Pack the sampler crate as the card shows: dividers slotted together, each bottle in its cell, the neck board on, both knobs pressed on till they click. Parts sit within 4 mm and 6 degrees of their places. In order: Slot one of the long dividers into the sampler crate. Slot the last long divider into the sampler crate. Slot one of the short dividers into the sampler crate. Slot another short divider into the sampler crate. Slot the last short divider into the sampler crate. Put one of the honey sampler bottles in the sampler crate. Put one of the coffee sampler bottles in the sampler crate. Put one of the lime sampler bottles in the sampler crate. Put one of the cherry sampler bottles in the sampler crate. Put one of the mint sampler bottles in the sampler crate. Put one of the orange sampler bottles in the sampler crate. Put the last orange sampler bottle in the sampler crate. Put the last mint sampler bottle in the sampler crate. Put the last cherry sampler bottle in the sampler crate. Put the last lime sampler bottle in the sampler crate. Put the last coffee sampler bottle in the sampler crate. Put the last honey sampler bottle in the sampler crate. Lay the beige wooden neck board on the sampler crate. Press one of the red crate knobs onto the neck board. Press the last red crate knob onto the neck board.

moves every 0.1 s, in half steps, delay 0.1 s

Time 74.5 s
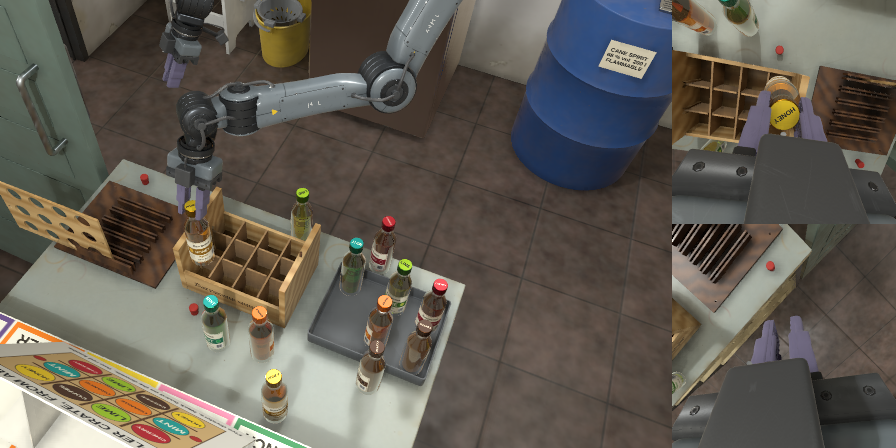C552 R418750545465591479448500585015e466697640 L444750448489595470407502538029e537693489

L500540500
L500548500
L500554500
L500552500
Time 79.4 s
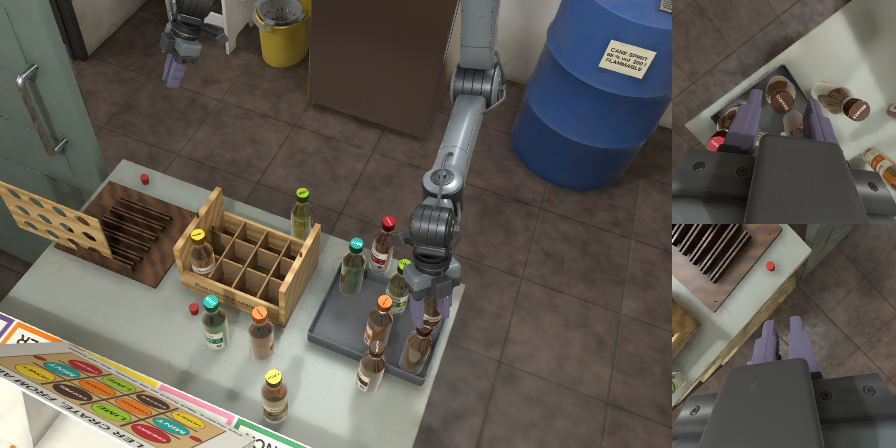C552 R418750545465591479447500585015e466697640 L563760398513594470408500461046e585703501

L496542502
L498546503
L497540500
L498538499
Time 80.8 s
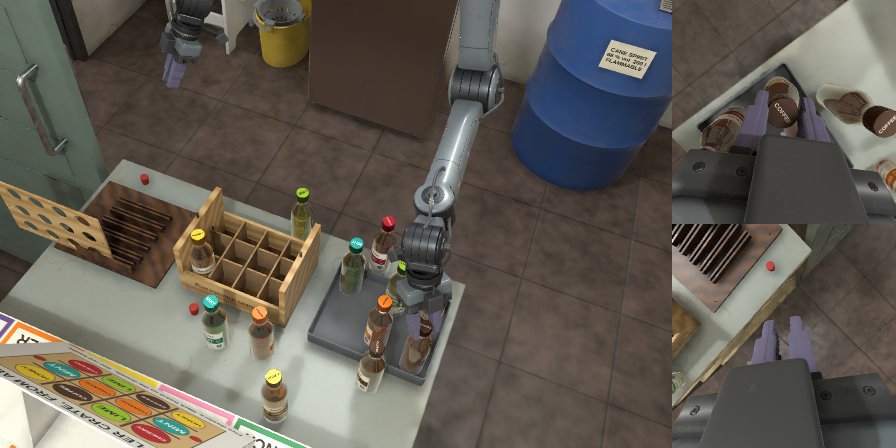C552 R418750545465591479447500585015e466697640 L562774398513594469408501461029e584703499

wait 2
L500496500
L500474500
L501444498500502500500
L501420496500508500500
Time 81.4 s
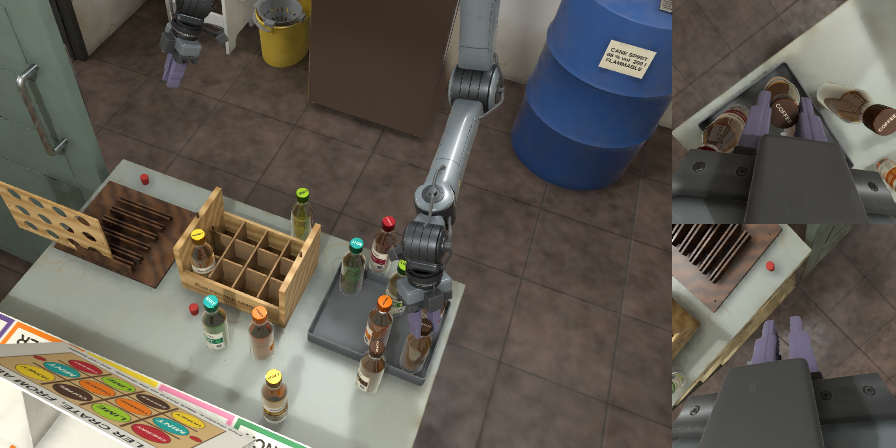C552 R418750546465591479447500585015e466697640 L562772399514594470408501461029e584703499

L498406499500514500500
L494396498498518499500
L490394500498520499500
L483394503499522502500
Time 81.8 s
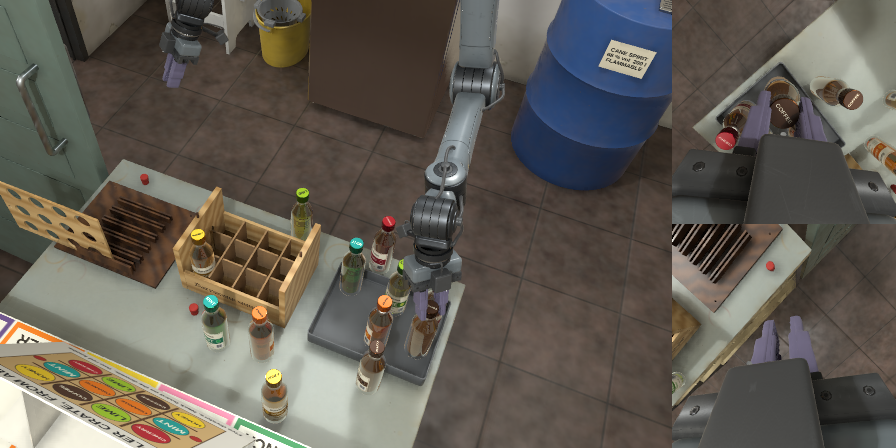C552 R418750545465591479447500585015e466697640 L561749399510594469404501472029e584703502

L473396507499524502500
L456404517498528499500
L439414523498528499500
L422432530500528500500
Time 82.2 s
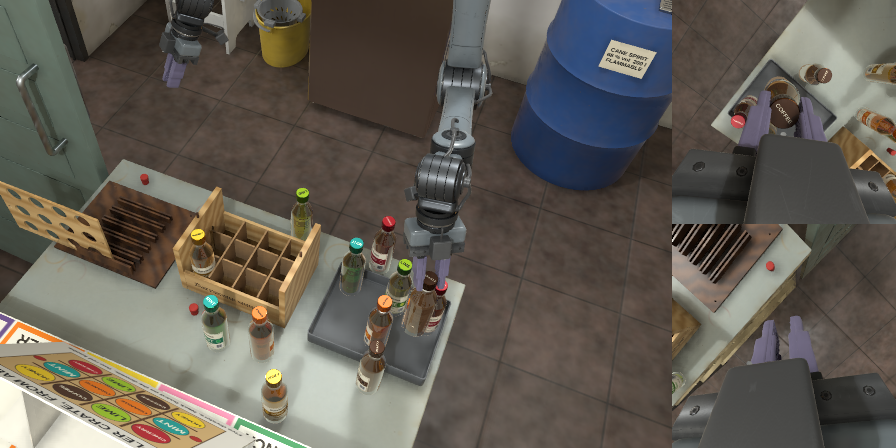C552 R418750545465591479447500585015e466697640 L556730401505594467401501489029e577704503

L410452536500528500500e459502505
L403470539499526502500
L400486539499524502500
L398496540500522500500
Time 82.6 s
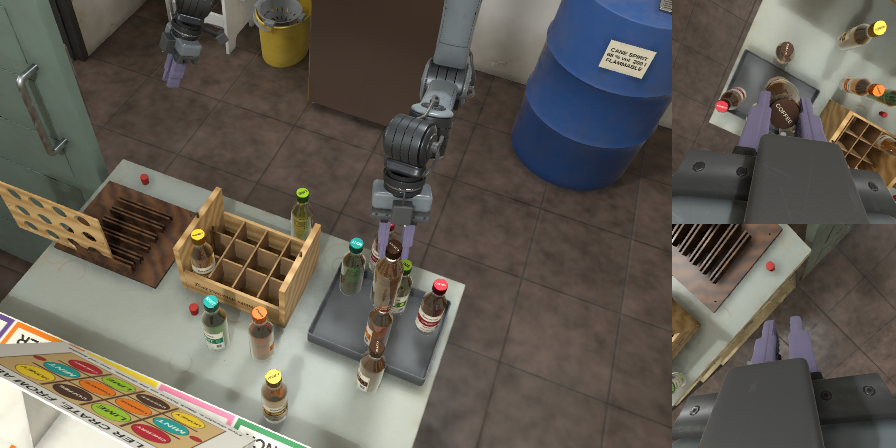C552 R418750545465591479448500585015e466697640 L534719410497594467401501511029e569705504

L399502541500520500500
L399506541500520500500
L402508540500520500500
L402506540500520500500
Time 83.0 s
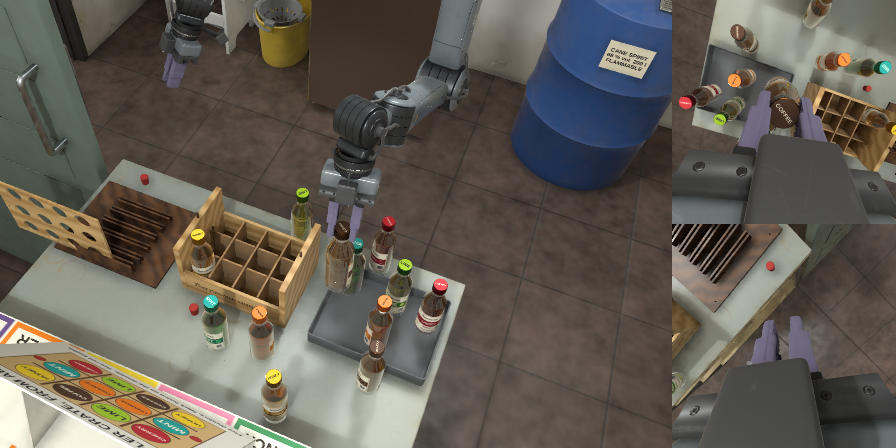C552 R418750545465591479448500585015e466697640 L515720418493594468403502525029e567704503

L401508542500520500500
L399506541499520502500
L401506542500520503500
L400506543502520501500
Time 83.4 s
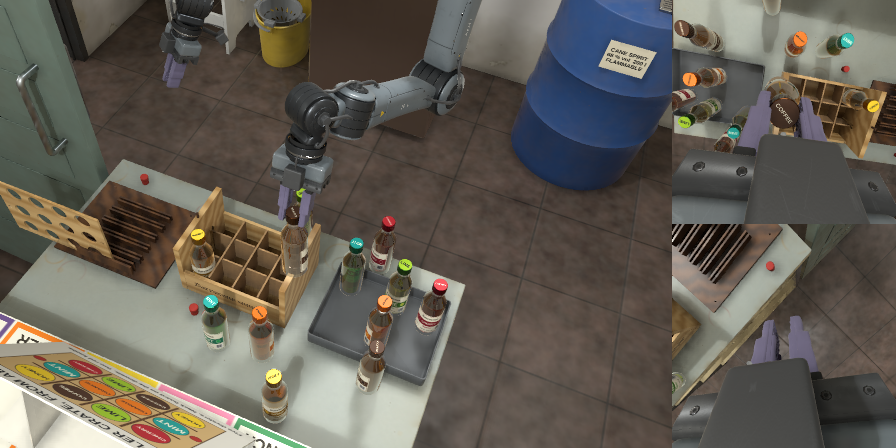C552 R418750545465591479448500585015e466697640 L493722427488594469408502539029e563703499

L398506542500520500500
L400506539500520500500
L406504538500518500500
L418502535500516500500
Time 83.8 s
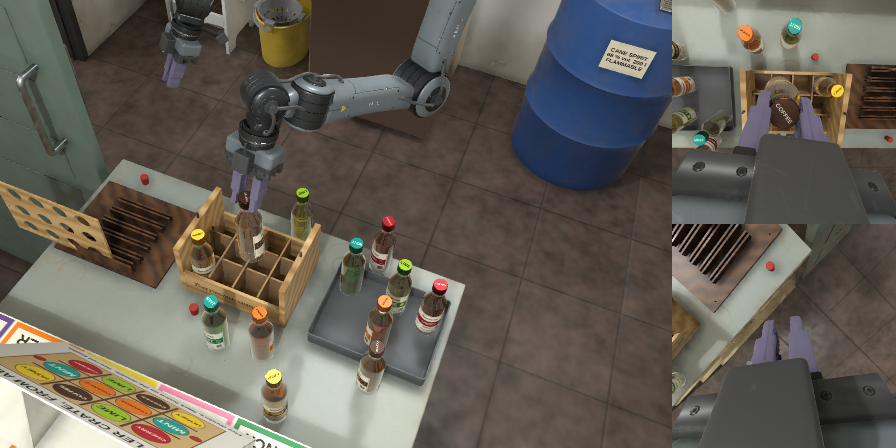C552 R418750545465591479448500585015e466697640 L468724437484595472416501554029e551700494

L436502528499512502500
L464502516499508502500
hold
hold
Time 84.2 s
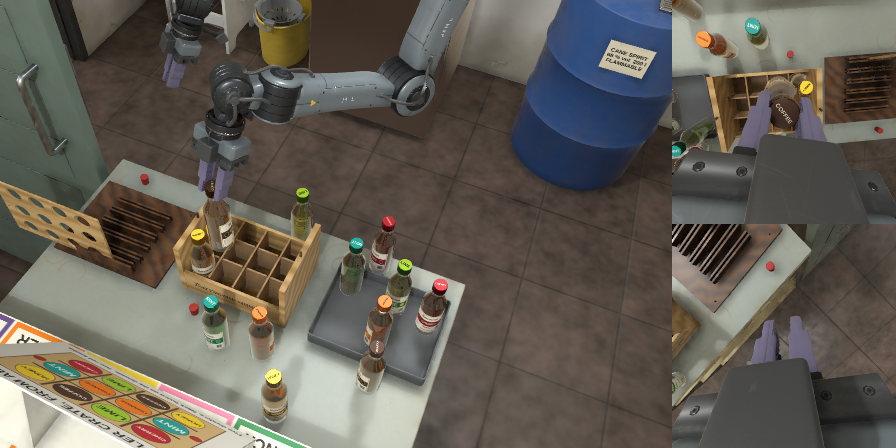C552 R418750545465591479448500585015e466697640 L457725442481594473420502560029e547698492

L501496498
hold
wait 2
L501496498
hold
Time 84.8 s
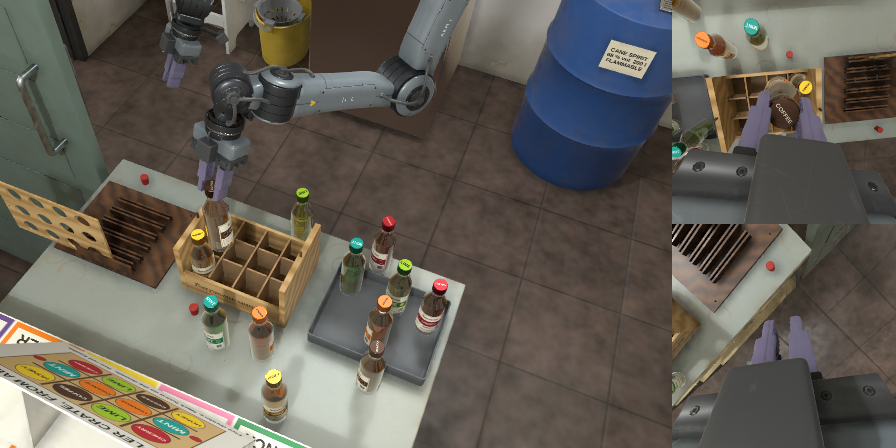C552 R418750545465591479447500585015e466697640 L457725442481594473420501561029e547698493

hold
hold
L500530500502500501500
L500562500
L503584502
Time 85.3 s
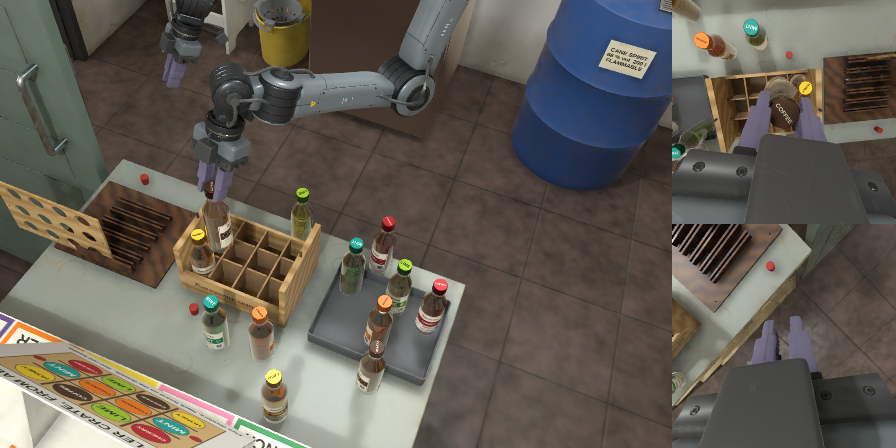C552 R418750545465591479448500585015e466697640 L457727442480594473420501561029e548698493

L502590501
L502584501
L502568501
L500556500
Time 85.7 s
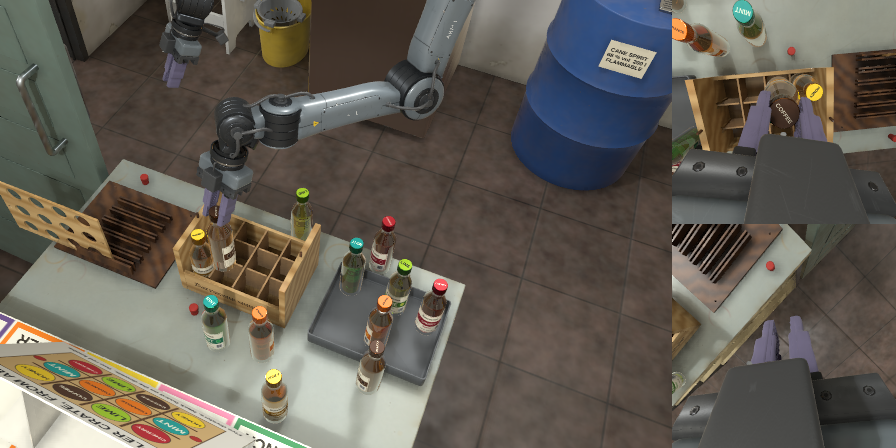C552 R418750545465591479447500585015e466697640 L457746442480594473420501561029e552699491

L501550498e502496487
L500550500
L500552500
L502556501
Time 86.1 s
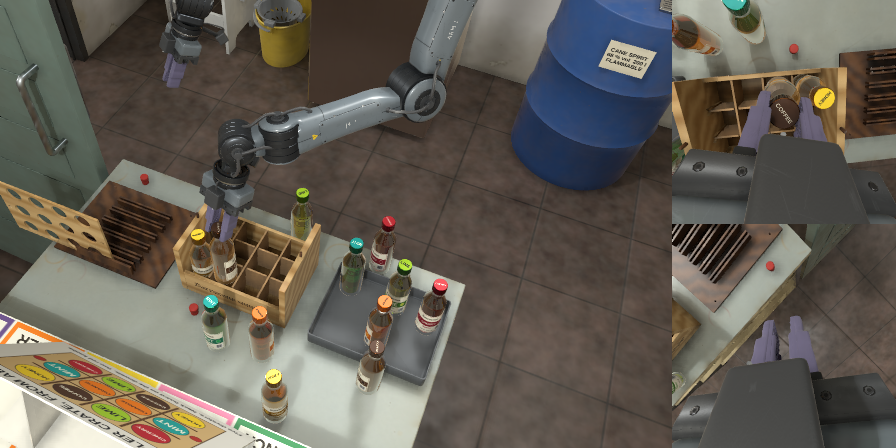C552 R418750545465591479447500585015e466697640 L457759442480594473420501561029e552698488

L502556501
L500546500
L499532502
L500514500
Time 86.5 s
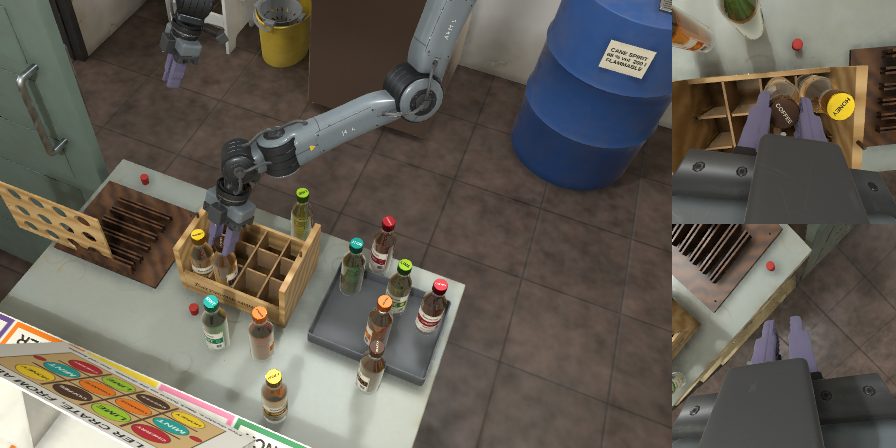C552 R418750545465591479447500585015e466697640 L457771442480594473420501561029e550698488

hold
hold
L502504501500500500515
L500504500501500498510
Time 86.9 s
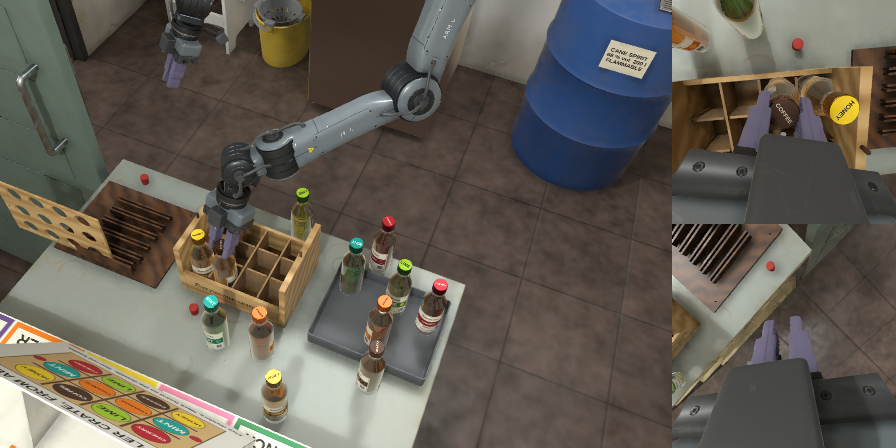C552 R418750545465591479447500585015e466697640 L457773442480594473420501561029e550697488

hold
L502504501
hold
hold
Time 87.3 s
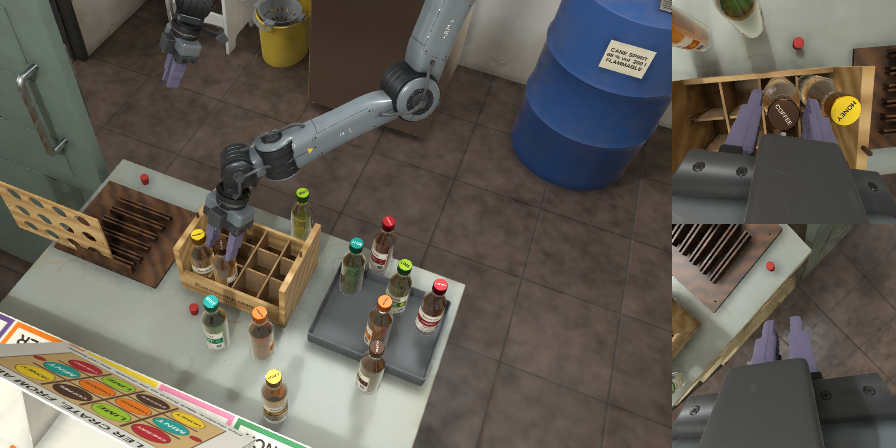C552 R418750545465591479447500585015e466697640 L457774442481595474420501561044e549697488

L500496500
L500476500
L502456504
L518452516
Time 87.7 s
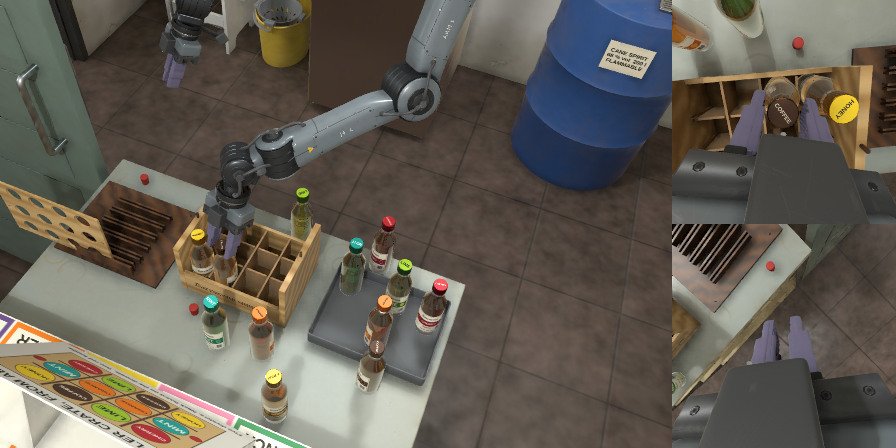C552 R418750545465591479447500585015e466697640 L457770442481594473420501561039e551698488

L537462531500500500507
L554476551
L565486564
L572494567
